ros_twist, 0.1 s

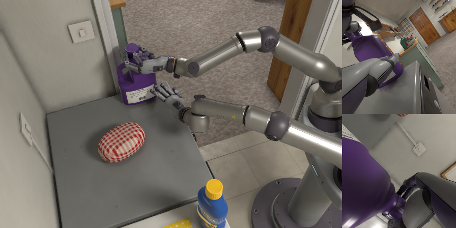R 822 -328 1117, 62 -76 18, 77 63 0, 51, tips 16 16 137, 25 83 138, 5 83 138, -11 28 71. L 690 -238 857, 27 -41 -87, -47 73 -49, 34, tips 61 -114 82, 33 -159 105, 5 -170 111, -22 -160 106. Camera 703 725 2013, -1 -63 -78, -100 7 -5

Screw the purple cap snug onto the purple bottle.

right_twist: {linear: {x: 0.002, y: -0.003, z: 0.017}, angular: {x: 0.01, y: 0.01, z: -0.19}}
right_gripper: {position: 0.036}
right_thumb: {thumb_x: 0.000, thumb_y: 0.000, thumb_z: 0.000}
right_index: {index_x: 0.000, index_y: 0.000, index_z: 0.000}
right_middle: {middle_x: 0.000, middle_y: 0.000, middle_z: 0.000}
right_ring: {ring_x: 0.000, ring_y: 0.000, ring_z: 0.000}
left_twist: {linear: {x: 0.000, y: 0.000, z: 0.000}, angular: {x: 0.00, y: 0.00, z: 0.00}}
left_gripper: {position: 0.034}
left_thumb: {thumb_x: 0.000, thumb_y: 0.000, thumb_z: 0.000}
left_index: {index_x: 0.000, index_y: 0.000, index_z: 0.000}
left_middle: {middle_x: 0.000, middle_y: 0.000, middle_z: 0.000}
left_ring: {ring_x: 0.000, ring_y: 0.000, ring_z: 0.000}
